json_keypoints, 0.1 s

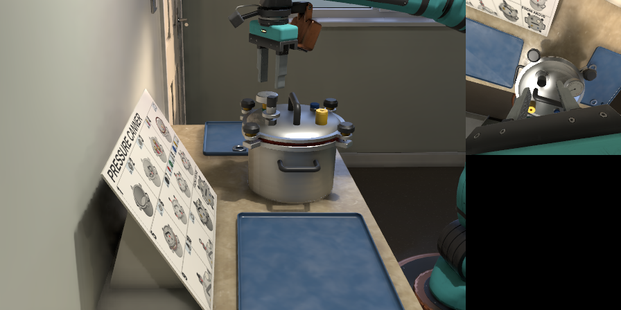R 635 33 1138, 0 0 -100, 46 -89 0, 50. Camera 820 1115 1439, -9 -91 -40, -100 9 0
{"arm": {"points": [634.1, 33.6, 1258.3, 618.2, 64.7, 1138.2, 650.9, 2.3, 1138.4]}}

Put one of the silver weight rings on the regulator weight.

{"arm": {"points": [640.6, -5.1, 1282.8, 620.0, 26.4, 1162.7, 662.0, -36.8, 1162.9]}}
